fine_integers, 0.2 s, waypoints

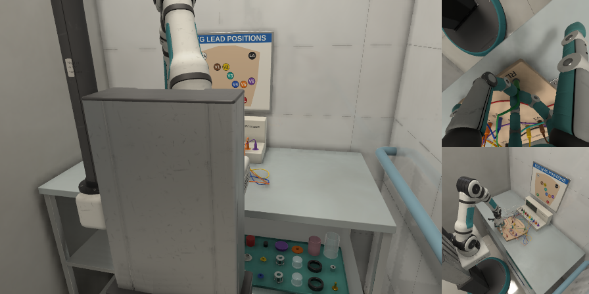R 398 191 60, 0 0 -100, 100 -1 0, 3, tips 0 -9 132, 108 -35 133, 6 9 132, -5 6 132, -108 -35 134. Base. Camera -580 -215 570, 91 23 -35, 23 -97 -3
39755,19095,6036,-22279,-22126,-51,265,0,-900,13177,10835,-3527,13325,642,918,13210,-499,598,13168,-10773,-3487,13379,0,0,0

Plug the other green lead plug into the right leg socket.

39674,19109,5298,-22280,-22124,-18,0,0,-349,12835,10651,-3444,13507,241,365,12867,-194,243,12883,-10422,-3387,13620,1,12,-1
